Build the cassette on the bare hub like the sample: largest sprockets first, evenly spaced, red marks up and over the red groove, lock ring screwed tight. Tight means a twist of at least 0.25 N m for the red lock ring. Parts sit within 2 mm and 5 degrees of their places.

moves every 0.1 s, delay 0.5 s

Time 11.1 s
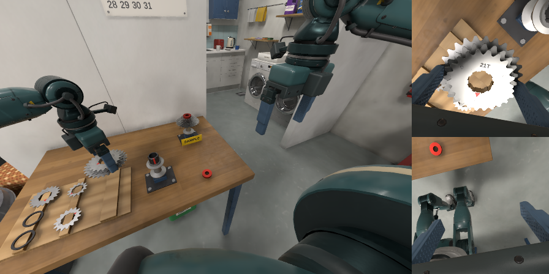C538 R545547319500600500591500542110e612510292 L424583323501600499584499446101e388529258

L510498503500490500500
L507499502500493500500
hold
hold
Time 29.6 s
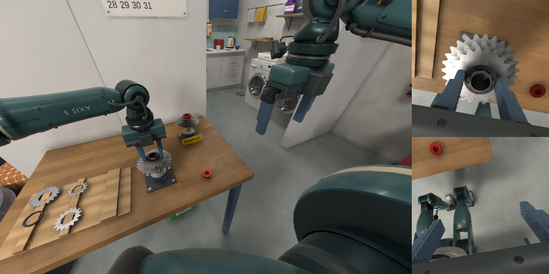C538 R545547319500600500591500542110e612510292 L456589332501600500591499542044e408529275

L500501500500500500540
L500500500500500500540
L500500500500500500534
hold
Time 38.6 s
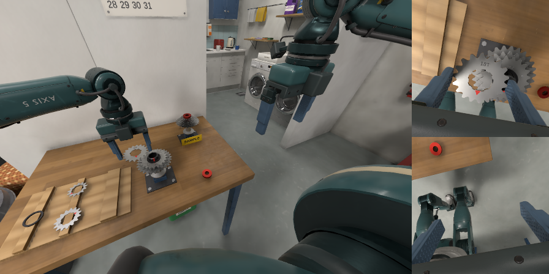C538 R545547319500600500591500542110e612510292 L447582330501600500590499545076e402526270

hold
hold
L500500501
L501501501
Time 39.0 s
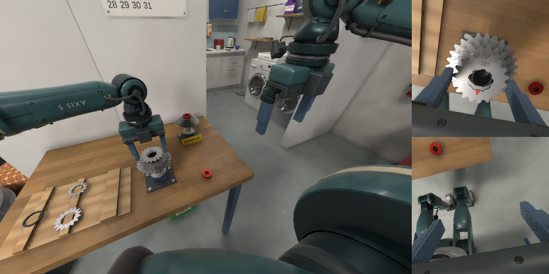C538 R545547319500600500591500542110e612510292 L456585332501600500590499543076e408527274

L501503501
L500504501
L500503501
hold
L500501500
hold
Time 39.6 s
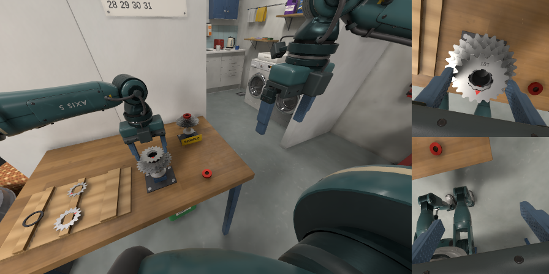C538 R545547319500600500591500542110e612510292 L456586332501600501590499543076e408528275

hold
hold
hold
L500500499
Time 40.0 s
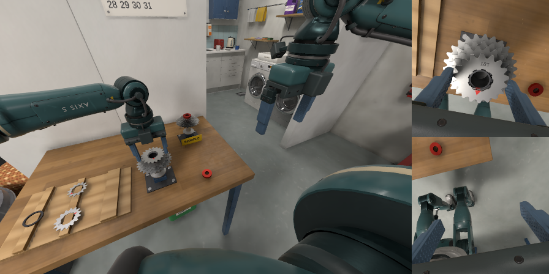C538 R545547319500600500591500542110e613510292 L456587333501600501590499543076e408528275

L500501499
L500502500
L500503500
L500503500
hold
L499501500
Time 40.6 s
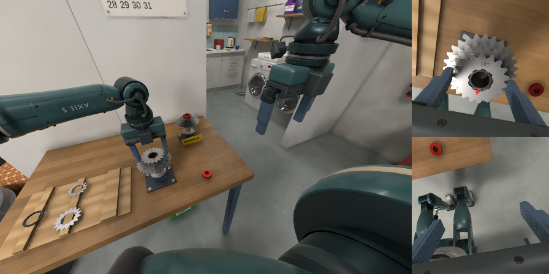C538 R545547319500600500591500542110e612510292 L456587332501600501590499543076e408528275

hold
hold
hold
L500501500
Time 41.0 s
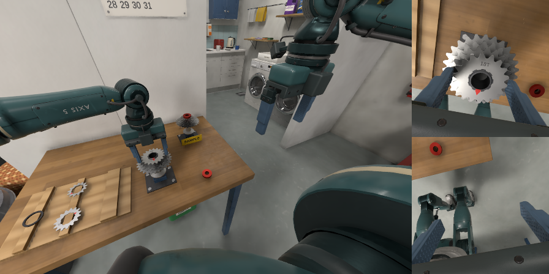C538 R545547319500600500591500542110e612510292 L456588332501600501590499543076e408529275

hold
L500502500
L500503499
L500503499
L500502500
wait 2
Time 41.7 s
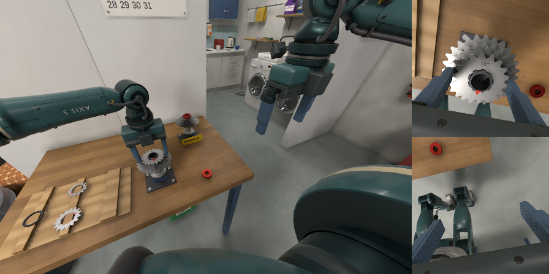C538 R545547319500600500591500542110e612510292 L456589332501600501590499543076e408529275

hold
L500500500500501500514
L500500500500501500512
L500500500500500500500
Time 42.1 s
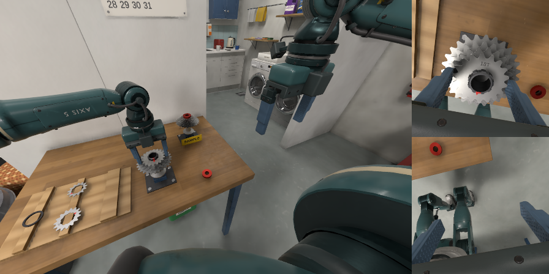C538 R545547319500600500591500542110e612510292 L456590332501600501590499543076e408530275

hold
hold
hold
hold
hold
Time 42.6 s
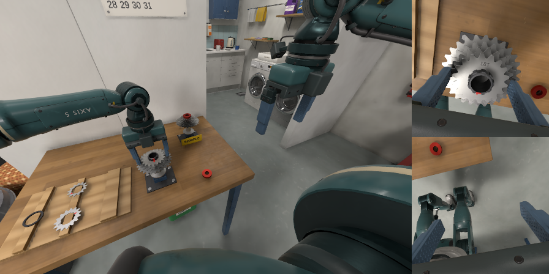C538 R545547319500600500591500542110e612510292 L456590332501600501591499542087e408530275

hold
L500490499
L499481499
L493479496
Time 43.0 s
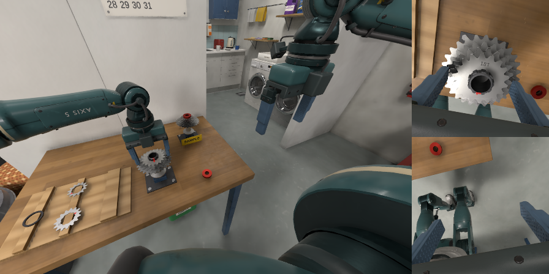C538 R545547319500600500591500542110e612510292 L456590332501600501591499542088e408530275

L484485492
L468490485e475491480
L455494480
L451498478
L454502478
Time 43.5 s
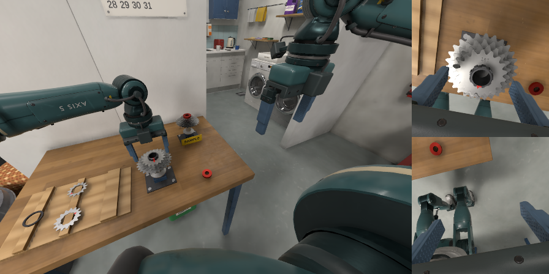C538 R545547319500600500591500542110e612510292 L456585332501600501591499542088e408528274

L457505480
L458507482
L458509482
L456510480
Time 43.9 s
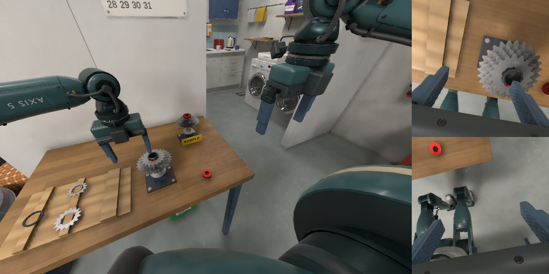C538 R545547319500600500591500542110e612510292 L439581324501600501591499542088e394525263

L456511479
L457513479
L457514480
L457515481e488506471
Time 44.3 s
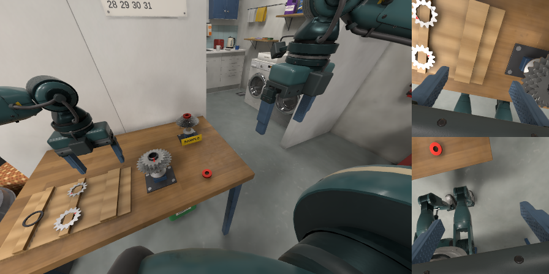C538 R545547319500600500591500542110e612510292 L421584316501600501591499542088e383527250

L459515482
L461515483
L463518483
L466521484
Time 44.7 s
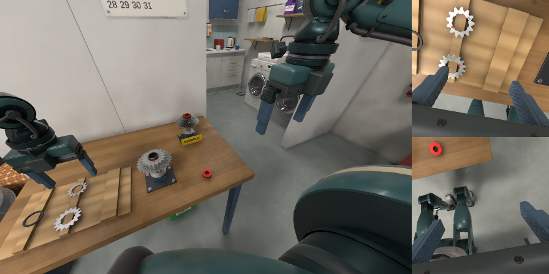C538 R545547319500600500591500542110e612510292 L403589307501600501591499542088e376532237

L470526485
L474529487
L480525490
L487518494
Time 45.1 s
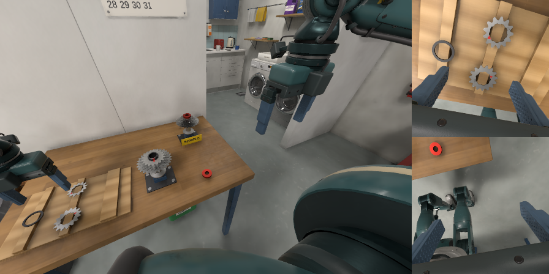C538 R545547319500600500591500542110e612510292 L388595300501600501591499542088e373534228

L493508497
hold
L500500500
hold
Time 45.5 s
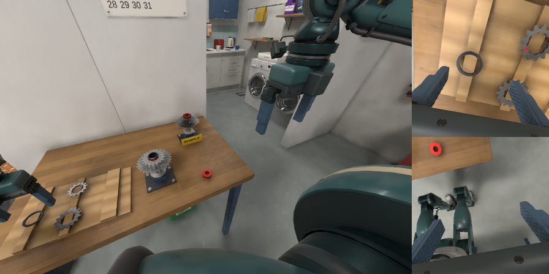C538 R545547319500600500591500542110e612510292 L376606294501600500591499542088e371539221

L500501501500500500468
L500502501
L499504501
L497507501
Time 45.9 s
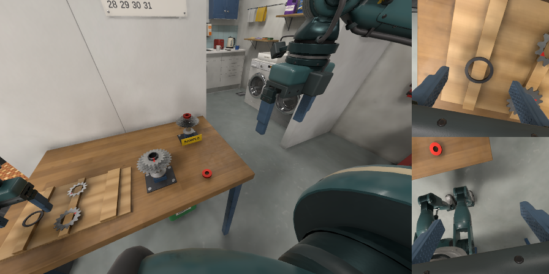C538 R545547319500600500591500542110e612510292 L373609293501600501591499542088e370540219

L497509501
L497510501
L498509501
L499508500
L500505500
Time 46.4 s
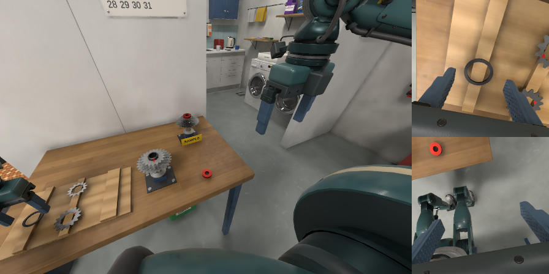C538 R545547319500600500591500542110e612510292 L372611294501600501591499542061e370541220

hold
L500501501
hold
L500500500
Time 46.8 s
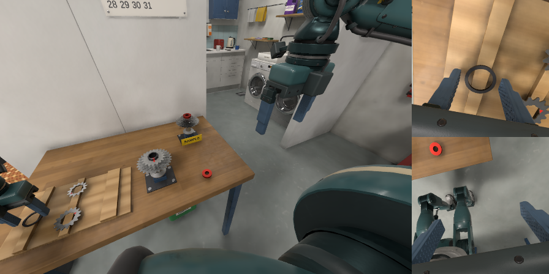C538 R545547319500600500591500542110e612510292 L372614294501600500591499542056e371542220

hold
hold
L500500500500500500494
hold
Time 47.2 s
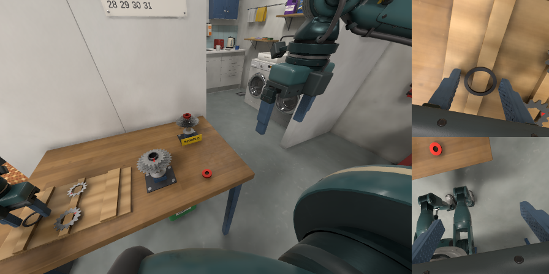C538 R545547319500600500591500542110e612510292 L372615294501600500591499542056e371543221

L500500500500500500494
L500500500500500500494
hold
L500500500500500500494
hold
L500500500500500500494
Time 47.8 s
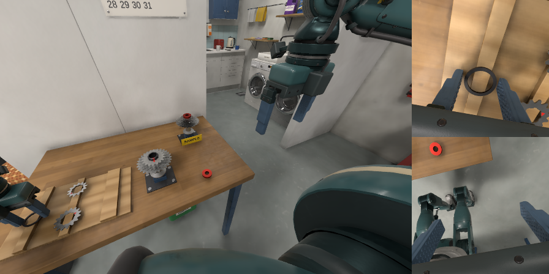C538 R545547319500600500591500542110e612510292 L372615294501600501591499542049e371543221

hold
hold
L500492500
L501482501
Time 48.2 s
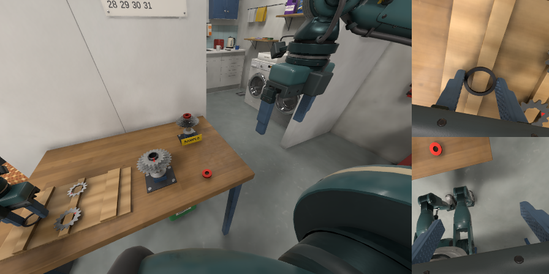C538 R545547319500600500591500542110e612510292 L372615294501600501591499542044e371543221

L504470502e500488498
L509463504e501484501
L519458508
L528459512
L533466517
L535478518
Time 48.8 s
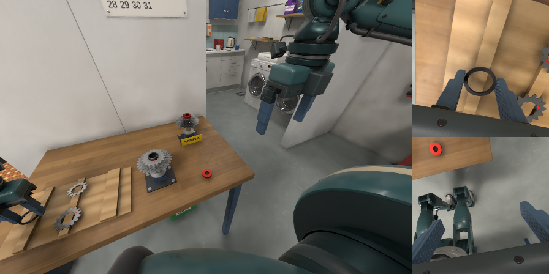C538 R545546319500600500591500542110e613510292 L372608294501600501591499542044e371540220

L537485518
L538488518
L539489519
L541490520e513490530
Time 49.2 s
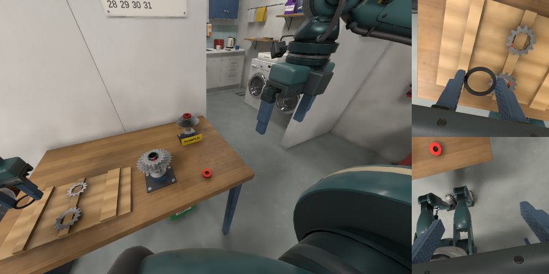C538 R545546319500600500591500542110e612510292 L381593298501600501591499542044e371535222

L544491521e515489530
L545492522
L546494522
L548495522
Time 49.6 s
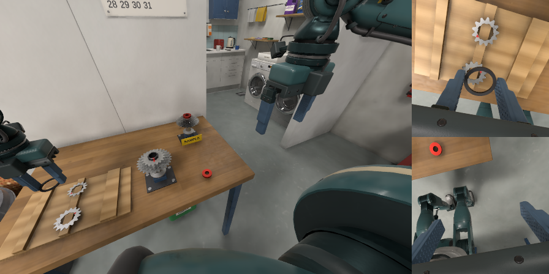C538 R545546319500600500591500542110e612510292 L398586307500600500591499542044e375531235

L548497521
L548498521
L547498521
L545500521
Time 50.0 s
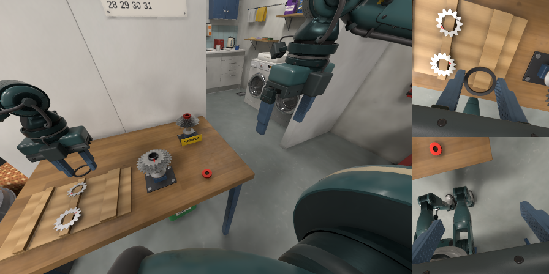C538 R545547319500600500591500542110e612510292 L417583316501600500591499542044e383527249

L541505519
L538509517
L529510513
L520508509
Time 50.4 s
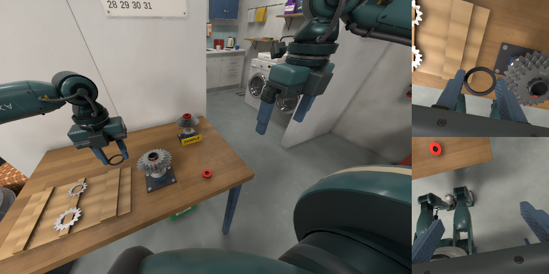C538 R545547319500600500591500542110e612510292 L438582325501600500591499542044e395526264

L510504504
L503501501
hold
hold
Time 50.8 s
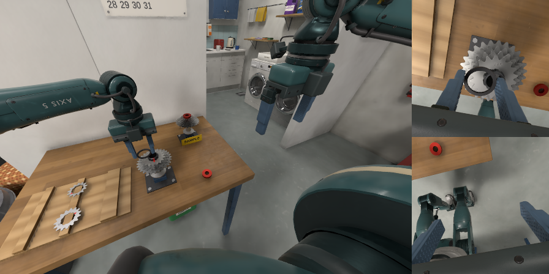C538 R545547319500600500591500542110e612510292 L453584332501600500591499542044e407527273

hold
L500501500
L500502499
L501503498
L501503499
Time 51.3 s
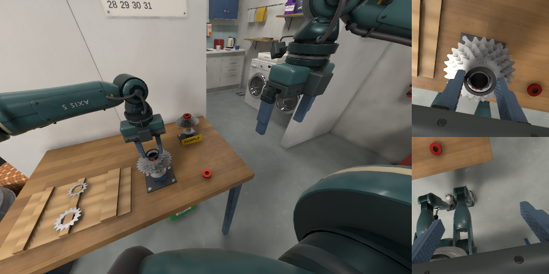C538 R545547319500600500591500542110e612510292 L456586334501600501591499542044e409528275

L500503500
L500502500
hold
hold
hold
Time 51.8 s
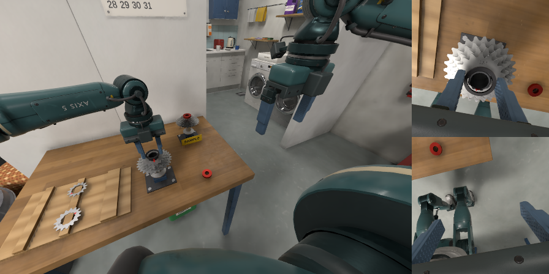C538 R545547319500600500591500542110e612510292 L456586333501600501591499542044e408528275

L500501500
hold
L499501500
L500502499
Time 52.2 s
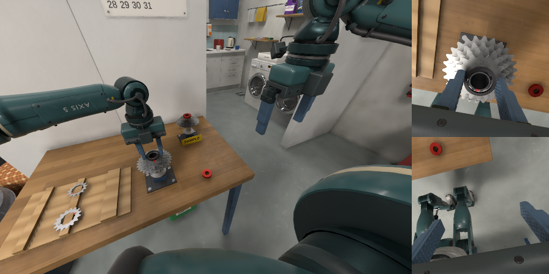C538 R545547319500600500591500542110e612510292 L456587333501600501591499542044e408529275

L500503499
hold
L501502500
L501502500
hold
L501501499
hold
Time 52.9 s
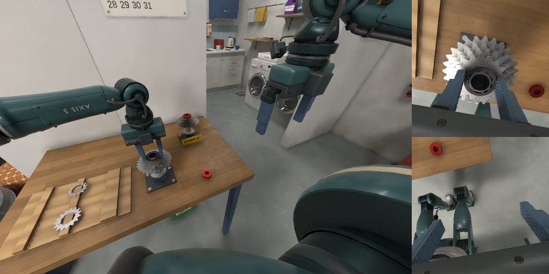C538 R545547319500600500591500542110e613510292 L456588333501600501591499542044e408529275

hold
L501501499500500500533
hold
hold
hold
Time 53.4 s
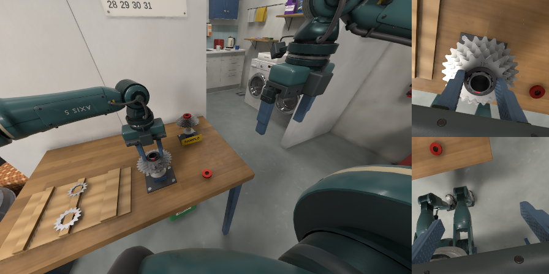C538 R545547319500600500591500542110e613510292 L456589333500600501591499542044e408529275

hold
hold
hold
hold
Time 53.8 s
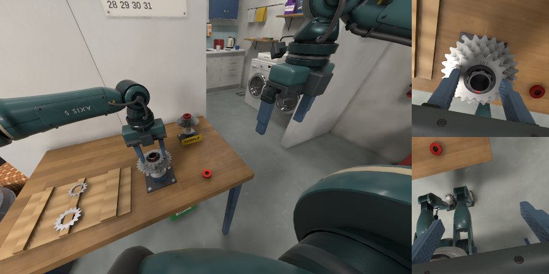C538 R545547319500600500591500542110e612510292 L456589333500600501591499543066e408529275

L500490501e502493500
L499482500500499500500e501488498
L494480495500497500500e495488494
L485485489500494499500e485491488
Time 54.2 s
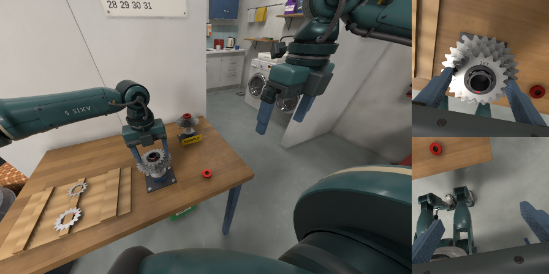C538 R545547319500600500591500542110e612510292 L456589333500600501591499542077e408529275

L470492481500490499500
L458496474500486500500
L455500471499485500500
L457503473499486500500
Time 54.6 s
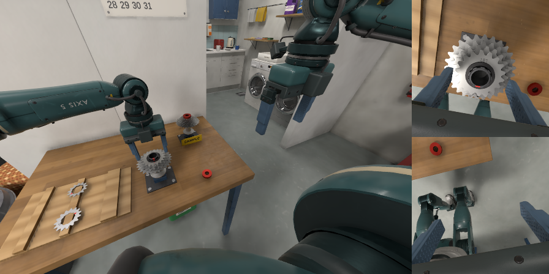C538 R545547319500600500591500542110e613510292 L456583332500600501590499544077e408526274

L459507475499486500500
L460511475500486500500
L460515474500486500500
L460518474499487500500
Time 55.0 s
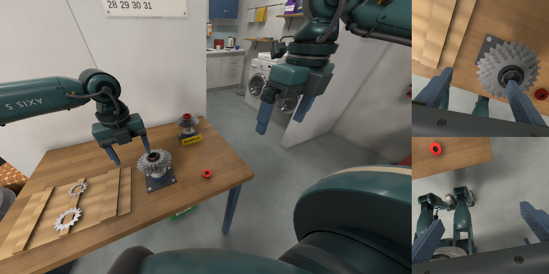C538 R545547319500600500591500542110e613510292 L440581322501600501580499560077e394524262

L462520476499487501500
L465521477500488501500
L468522478500489500500e487510471
L470524479500490500500e489509472
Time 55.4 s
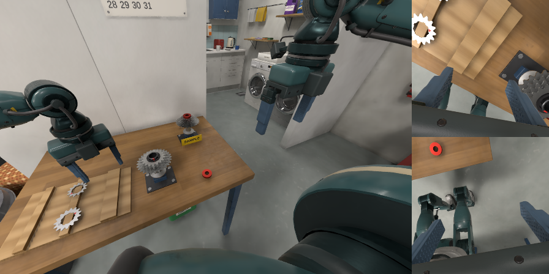C538 R545547319500600500591500542110e613510292 L423585311501600501567498574077e382527248

L473529482500491500500e492512478
L478532485500493500500e494514483
L484528489499495500500e496510488
L489519493500497500500
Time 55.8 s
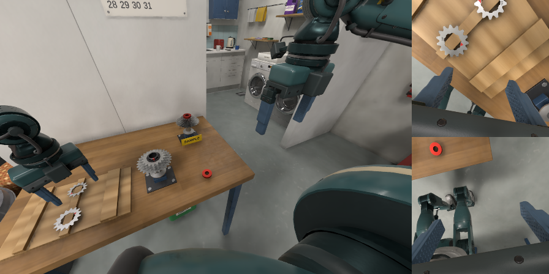C538 R545547319500600500591500542110e613510292 L410593303500600501554499584077e376531237

L494509497
L499503499
hold
hold
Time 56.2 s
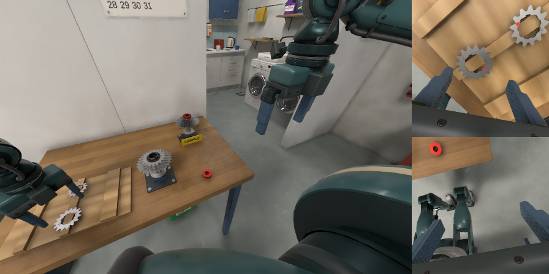C538 R545547319500600500591500542110e613510292 L399605295501600501543499590077e372535227

L500502500
L500504500
L501507501
L501510501
L501511500
